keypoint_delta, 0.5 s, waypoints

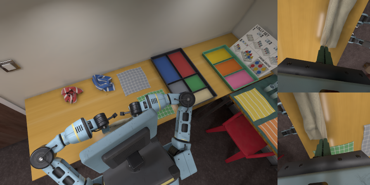R 5 1021 336, -5 99 10, -40 -11 91, 2. L -188 1004 253, -4 99 10, 40 11 -91, 2. Base. Camera 1943, 4 89 46, 100 -4 0

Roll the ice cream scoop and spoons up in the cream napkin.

R515506467494499515498498506 L519509464498501505494498513 B500500500
